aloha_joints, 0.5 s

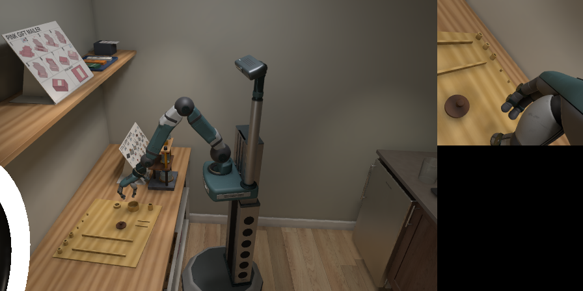R joints -1 29 124 -10 0, 568 21 164, 0 0 -100, 100 2 0, 32, tips 15 23 124, 24 71 125, 7 70 125. Torso joints 706. Base. Camera 416 1514 1252, -20 -86 -47, -98 20 4
[-0.011, 0.505, 2.156, -0.168, -0.007, 0.33, 0.015, 0.023, 0.124, 0.024, 0.071, 0.125, 0.007, 0.070, 0.125, 0.706, 0.000, 0.000, 0.000]

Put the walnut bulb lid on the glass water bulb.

[-0.124, 0.782, 1.963, -0.253, 0.000, 0.34, 0.016, 0.023, 0.124, 0.024, 0.071, 0.125, 0.007, 0.070, 0.125, 0.706, 0.000, 0.000, 0.000]
